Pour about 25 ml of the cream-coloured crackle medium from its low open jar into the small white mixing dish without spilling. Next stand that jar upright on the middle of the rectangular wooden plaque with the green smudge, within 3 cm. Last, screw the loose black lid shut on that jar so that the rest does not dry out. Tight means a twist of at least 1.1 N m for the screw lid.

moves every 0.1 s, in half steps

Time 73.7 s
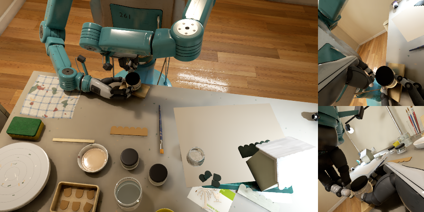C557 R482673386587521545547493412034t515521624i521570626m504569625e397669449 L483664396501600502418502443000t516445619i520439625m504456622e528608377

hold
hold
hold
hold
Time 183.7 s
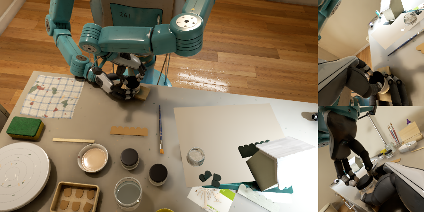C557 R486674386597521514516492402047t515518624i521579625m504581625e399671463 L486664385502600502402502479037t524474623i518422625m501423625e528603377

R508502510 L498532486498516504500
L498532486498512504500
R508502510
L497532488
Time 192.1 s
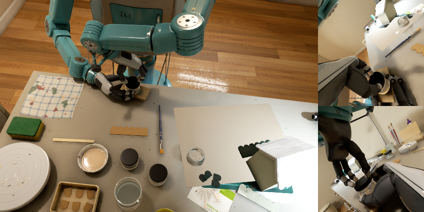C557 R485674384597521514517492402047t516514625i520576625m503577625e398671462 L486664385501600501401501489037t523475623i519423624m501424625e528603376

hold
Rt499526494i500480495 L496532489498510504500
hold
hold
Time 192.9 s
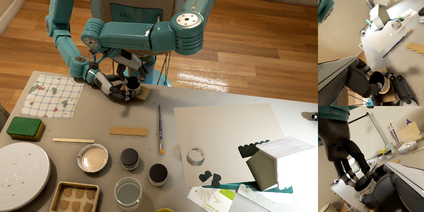C557 R485674384597521514516492402047t516515625i521575625m503577625e399671462 L486664385502600501400502500037t524474623i519422624m501423625e528602377

L493532490498514504500e500524500
hold
hold
R509504509 L493532490500512504500
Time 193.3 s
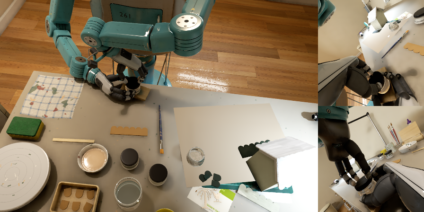C557 R486673384597521514516492402046t516515624i521576625m503577625e399671462 L486664385502600501400502504037t524474623i519422625m501423625e527603377

R511504510 L493532490500516504500
L493530490500518504500
R511504510t498525494 L491530491500518504500
hold
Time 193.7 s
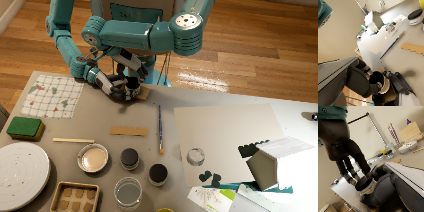C557 R486673384597521514516491402046t516516624i521576625m503577625e399671462 L486664385502600501401502512037t524473623i518421625m501422625e527603377

L493530492499510506500
hold
hold
R510504511 L493532490500510504500
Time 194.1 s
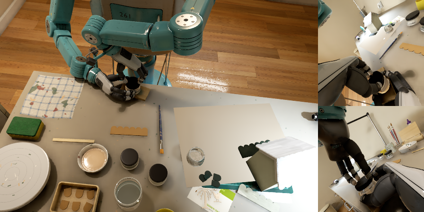C557 R486673384597521514516491402046t516516624i521576625m503577625e399671462 L486664385502600500401502513037t524473623i518421625m501422625e527603377

L491532491500514504500
L491532491500518504500
L491532491500518504500
R512504512
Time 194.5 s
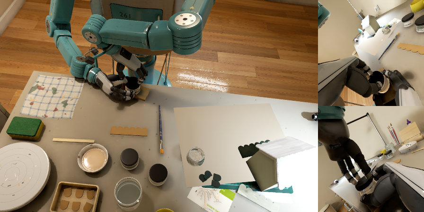C557 R486673384597521513515491402046t516516624i520577625m503578625e399671462 L486664385503600500402503520036t525472622i517421625m500422625e526602377

hold
hold
R510506511 L493532490501512507500
L493532490501516507500
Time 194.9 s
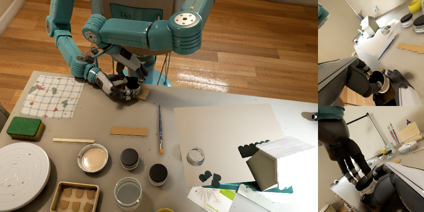C557 R486673384597521513515491402046t515516624i520577625m503578625e399671462 L486664385503600501402503522036t526472622i517420625m500422625e527602377

Rt498523494i500478495m501485497 L493532492500518504500
R508504510 L493532492500518504500
hold
hold
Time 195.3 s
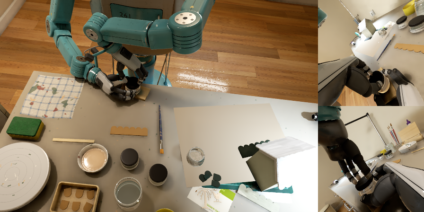C557 R486673384597521513515491402046t515516624i521577625m504578625e399671462 L486664385503600500404503528036t527472622i517420625m500422625e526602377

R510504511 L491532491501512507500
L491532491501516507500e507524499
R513504510 L491532491502518505500e504524500
L491532491500518504500e503518499
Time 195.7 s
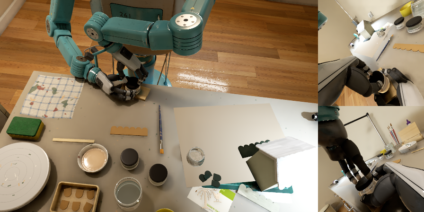C557 R486673384597521513515492402046t515516624i520576625m504578625e399671462 L486664385504600501405503532036t528472622i517420625m500422625e527603377

hold
hold
hold
L491532491501512507500
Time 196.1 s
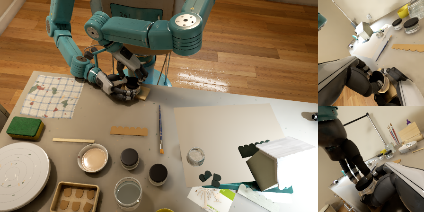C557 R486673384597521513515492402046t515516624i520576625m504578625e399671462 L486664385504600500406503535036t528471622i517420625m500422625e527603377

R511504514 L491530491502516505500
L491530491502518505500
R508506515t502525494i500480496m501487497 L493530492500518504500
hold
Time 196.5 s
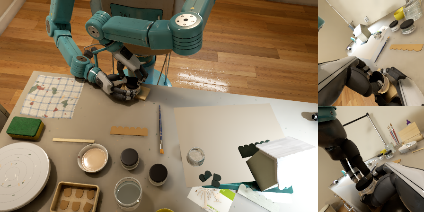C557 R486673384597521513515491402046t515517624i521577625m504578625e399671463 L486664385504600500409504541036t528472622i517421625m500421625e527602377

hold
L492530494502508505500
hold
hold
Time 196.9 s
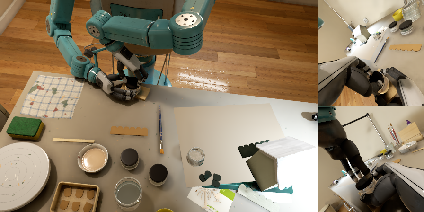C557 R486673384597521513515491402046t516517624i521578625m504579625e399671463 L486664385504600499409504542035t528471622i518421625m500421625e527602377

L493532492502510505500
R511504514 L491532491502512505500
L491532491502514505500
R513504515 L490532493502514505500
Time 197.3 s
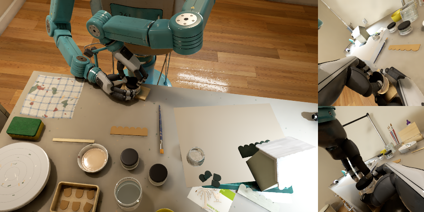C557 R486673384597521513515491402046t516518624i521578625m504579625e399671463 L486664385504600499410504544036t528471622i518421625m499421625e527602377

L490532493
hold
hold
R512504517 L490532493501500507500
